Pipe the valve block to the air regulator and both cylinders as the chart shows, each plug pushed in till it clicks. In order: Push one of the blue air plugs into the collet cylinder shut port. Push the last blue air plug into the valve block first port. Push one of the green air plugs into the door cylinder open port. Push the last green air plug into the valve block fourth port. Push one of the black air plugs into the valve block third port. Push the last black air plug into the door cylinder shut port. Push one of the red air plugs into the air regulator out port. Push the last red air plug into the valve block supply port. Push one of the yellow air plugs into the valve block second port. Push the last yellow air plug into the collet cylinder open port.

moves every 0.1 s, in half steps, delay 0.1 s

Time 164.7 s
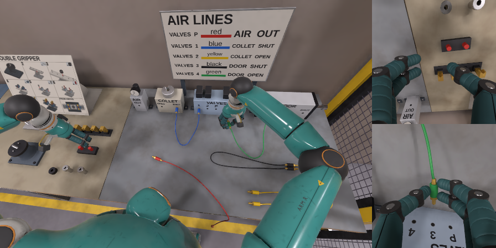C558 R535668353498600504401498488009t500487646i512513646m488512646e569608284 L386643326503600508405500530040t500529645i512472647m488472646e324585277

R519500528500530500500
R514500525500520500500
R511500521502510499500
R508500517
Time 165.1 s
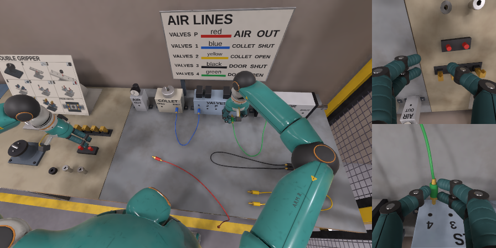C558 R539668358499600504400499507009t500487646i512513646m488512646e566608287 L386643326503600508405500530040t500529645i512472647m488472646e324585277

R506500511
R505500506
hold
hold
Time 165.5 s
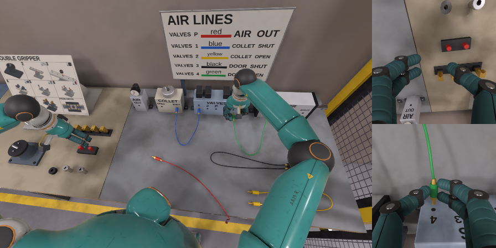C558 R540668361499600505400499507009t500487646i512513646m488512646e565608287 L386643326503600508405500530040t500529645i512472647m488472646e324585277

hold
hold
hold
R500502500498500501500
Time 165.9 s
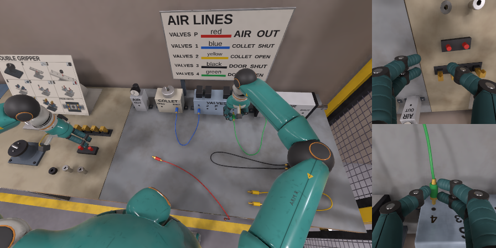C558 R540668361499600505400499507009t500487646i512513646m488512646e565608287 L386643326503600508405500530040t500529645i512472647m488472646e324585277

hold
hold
hold
hold
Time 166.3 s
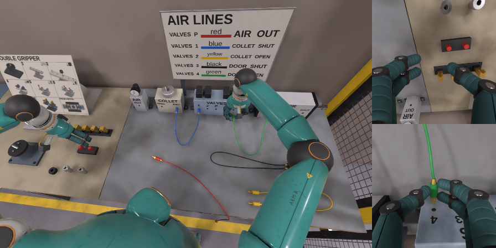C558 R540668361499600504400498507009t500487646i512513646m488512646e565608288 L386643326503600508405500530040t500529645i512472647m488472646e324585277

hold
hold
hold
hold
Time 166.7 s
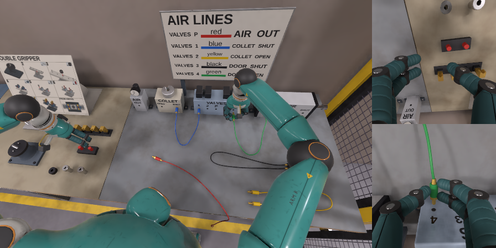C558 R540668361499600504400498507009t500487646i512513646m488512646e565608288 L386643326503600508405500530040t500529645i512472647m488472646e324585277

hold
hold
hold
hold
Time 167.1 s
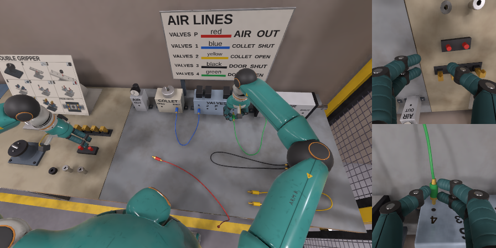C558 R540668361499600504400498507009t500487646i512513646m488512646e565608288 L386643326503600508405500530040t500529645i512472647m488472646e324585277

hold
hold
hold
hold
